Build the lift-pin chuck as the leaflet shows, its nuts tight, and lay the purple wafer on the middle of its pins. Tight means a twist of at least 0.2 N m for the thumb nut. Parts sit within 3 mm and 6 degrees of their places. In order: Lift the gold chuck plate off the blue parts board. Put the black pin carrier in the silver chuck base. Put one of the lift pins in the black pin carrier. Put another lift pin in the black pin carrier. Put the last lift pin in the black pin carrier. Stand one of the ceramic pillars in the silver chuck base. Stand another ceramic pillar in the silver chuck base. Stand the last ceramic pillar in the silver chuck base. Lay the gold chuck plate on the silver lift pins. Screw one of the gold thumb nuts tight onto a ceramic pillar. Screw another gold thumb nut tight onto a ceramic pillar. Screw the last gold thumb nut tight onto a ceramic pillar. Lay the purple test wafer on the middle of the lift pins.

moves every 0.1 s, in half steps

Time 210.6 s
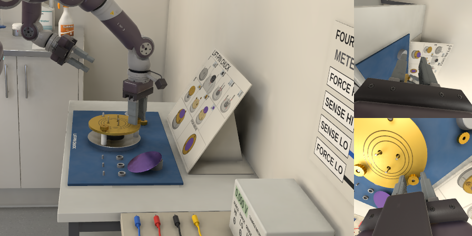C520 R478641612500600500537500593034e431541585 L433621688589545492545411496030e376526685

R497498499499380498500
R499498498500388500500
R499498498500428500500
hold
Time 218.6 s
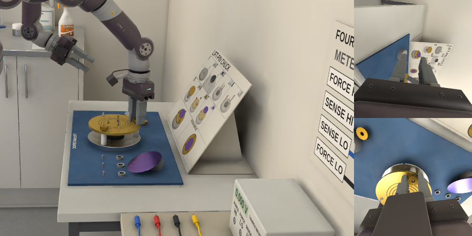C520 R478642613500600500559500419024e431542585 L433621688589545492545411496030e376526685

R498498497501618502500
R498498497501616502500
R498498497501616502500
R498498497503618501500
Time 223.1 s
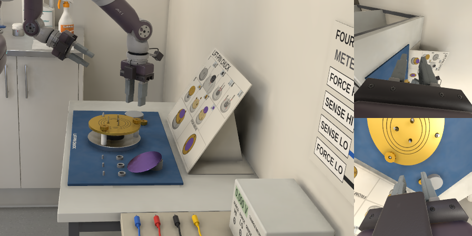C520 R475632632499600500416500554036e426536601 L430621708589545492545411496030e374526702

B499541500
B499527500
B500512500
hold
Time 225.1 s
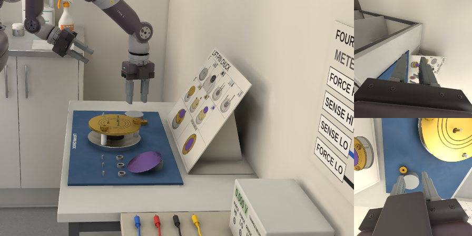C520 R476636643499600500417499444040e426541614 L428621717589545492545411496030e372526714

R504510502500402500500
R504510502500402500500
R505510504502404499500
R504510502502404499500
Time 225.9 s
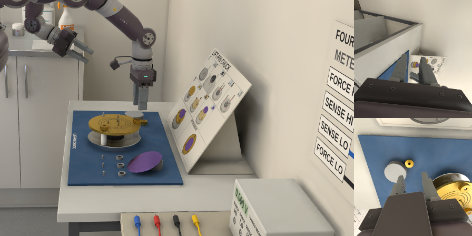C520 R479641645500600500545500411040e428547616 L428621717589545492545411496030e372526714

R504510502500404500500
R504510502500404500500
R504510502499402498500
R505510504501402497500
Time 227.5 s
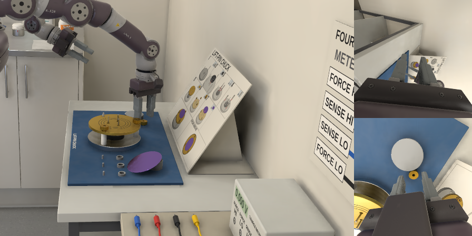C520 R482652648500600500576500565040e430561617 L428621717589545492545411496030e372526714

R497534499
R497526499
R499514498
R499504498
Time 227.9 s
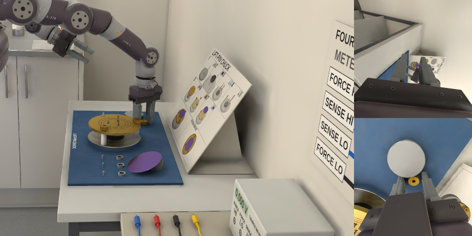C520 R482657649500600500577500564040e430566618 L428621717589545492545411496030e372526714

hold
R498498497500500500478
hold
hold
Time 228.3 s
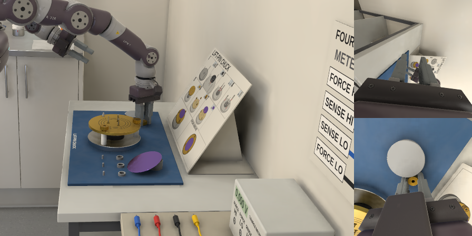C520 R482657649500600500577500564023e430566618 L428621717589545492545411496030e372526714

hold
R496494498
R495478496500500500493
R493456493502500499504
R474442477
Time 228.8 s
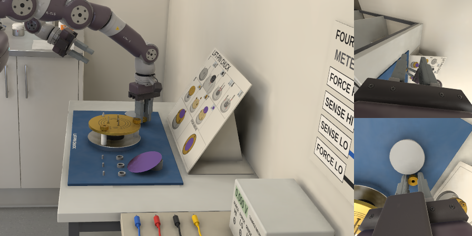C520 R482653648501600500577500564023e429561617 L429621717589545492545411496030e372526714

R454436461500502500500
R438442448499504503500
R432454440499504503500
R430462437499504503500
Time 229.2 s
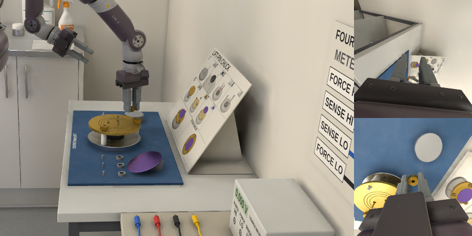C520 R470641639501600501578498563023e424538612 L428621717589545492545411496030e372526714

R428464438498504504500
R428468438498504504500
R430474441499504503500
R448494456498504501500
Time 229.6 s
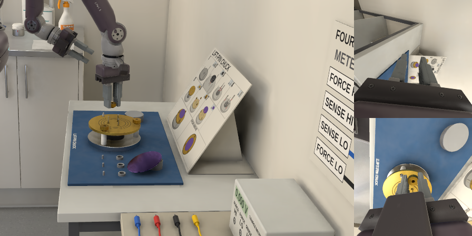C520 R456635626501600501580499561023e417523606 L428621717589545492545411496030e372526714

R468514471
R485514486
hold
hold
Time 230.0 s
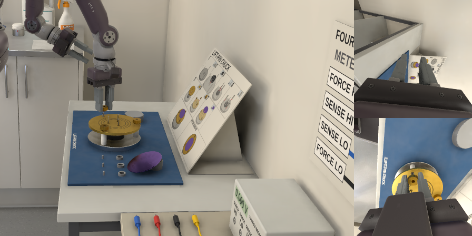C520 R452637623500600500580500560023e416523605 L429621717589545492545411496030e372526714

hold
R496504498501500502500
R493508497
R496512498
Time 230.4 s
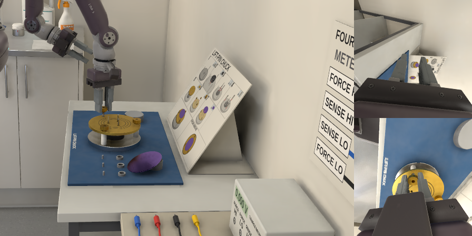C520 R451638623499600500580501560023e417523605 L428621717589545492545411496030e372526714

R499512498
R499510498
R498510497500508500500
R498506497500548500500
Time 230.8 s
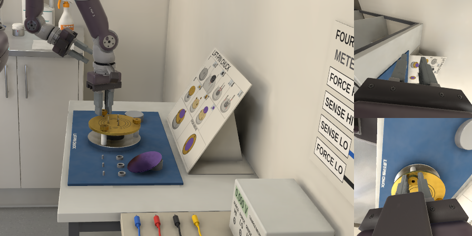C520 R451641623499600500581501558023e418525605 L428621717589545492545411496030e372526714

R497502495500588500500
R497500495500608500500
R497500495500614500500
R497500495500616500500
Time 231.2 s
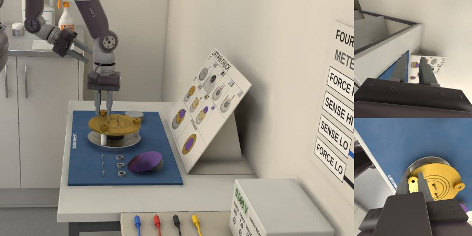C520 R451641623500600500599500490023e418525605 L428621717589545492545411496030e372526714

R497500495501614502500
R497500495501614502500
R497500495500614500500
R497500495500614500500
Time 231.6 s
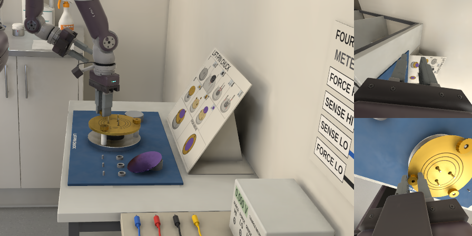C520 R451641623500600500559500419023e418525605 L428621717589545492545411496030e372526714

R497500495501614502500
R497500495501616502500
R497500495500616500500
R497500495498614501500
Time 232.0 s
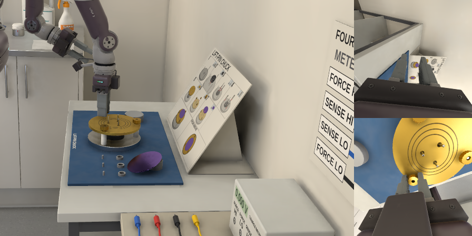C520 R451641623500600500489500401023e418525605 L428621717589545492545411496030e372526714

R497500495501614502500
R497500495500614500500
R497500495500614500500
R497500495500614500500
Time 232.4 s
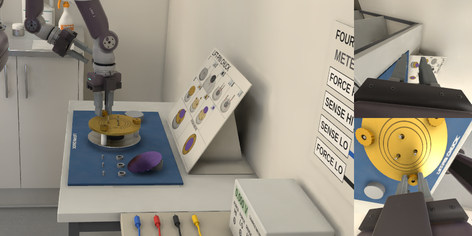C520 R451641623499600500413499450023e418525605 L428621717589545492545411496030e372526714

R497500495500614500500
R497500495500614500500
R495500496501614502500
R495500496501614502500
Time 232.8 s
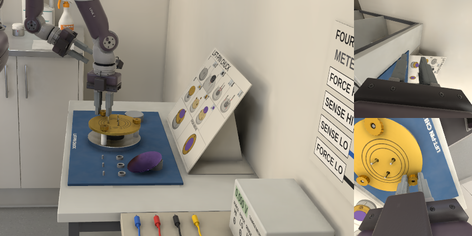C520 R451641623499600500405499531023e418526605 L428621717589545492545411496030e372526714

R495500496498608501500
R495500496498568501500
R495500496500526500500
hold
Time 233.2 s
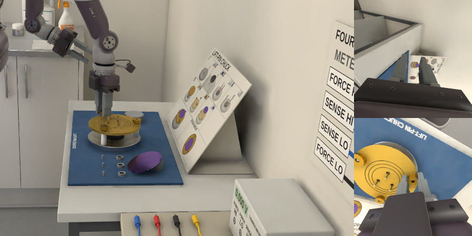C520 R451641623499600500432500573023e418525605 L429621717589545492545411496030e372526714

hold
R497498495500450500511
R497498495500402500500
R498496497502382499500
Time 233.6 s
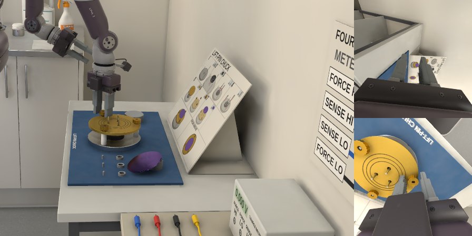C520 R451641622499600500411499546034e418525605 L428621717589545492545411496030e372526714

R499496498500380500500
R501498497500380500500
R499500498500380500500
R499498498502380499500
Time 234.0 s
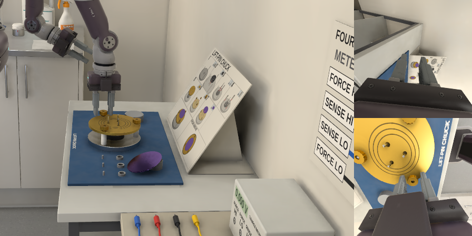C520 R451641622499600500404499471034e418525605 L428621717589545492545411496030e372526714

R498498497502380499500
R498498497499380498500
R499498498499380498500
R499498498500380500500
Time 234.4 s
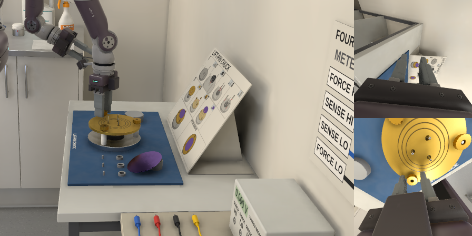C520 R451641622500600500473500404034e417525605 L428621717589545492545411496030e372526714

R499500498500382500500
R499500498500382500500
R498498497500380500500
R498498497500380500500
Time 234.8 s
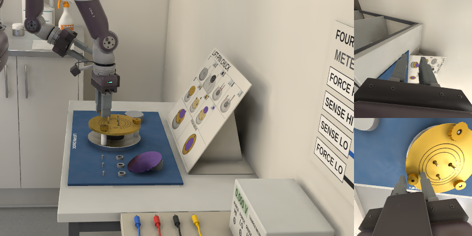C520 R451641622499600500557501418034e418525605 L428621717589545492545411496030e372526714

R498498497499380498500
R499498498501380497500
R499498498500380500500
R499498498500380500500
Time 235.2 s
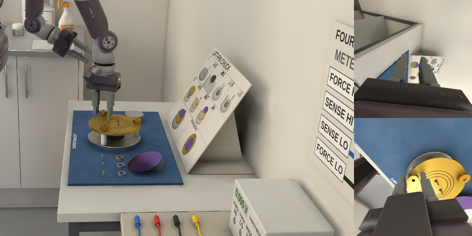C520 R451641622499600500600501493034e418525605 L428621717589545492545411496030e372526714

R499498498500380500500
R498498497501380497500
R498500497501382497500
R498500497500382500500
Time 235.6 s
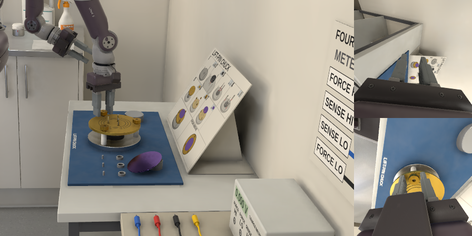C520 R451641622499600500576500565034e417525605 L428621717589545492545411496030e372526714

R499498498500380500500
R499498498500380500500
R499498498502388499500
R499498498502430499500
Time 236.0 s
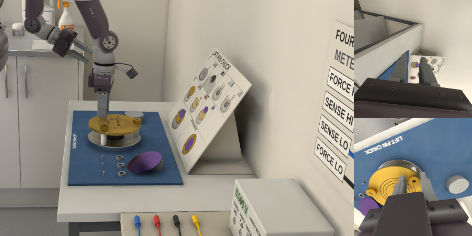C520 R451641622499600500490500599034e418525605 L428621717589545492545411496030e372526714

R498498497500474500500
hold
hold
R500498500502550499466
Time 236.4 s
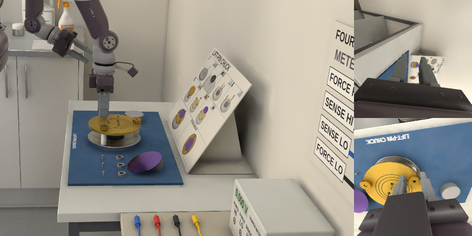C520 R451641622499600500478500598034e418525605 L428621717589545492545411496030e372526714

R498498501500600500500
R499498498500620500500
R498498497500622500500
R498498497500622500500
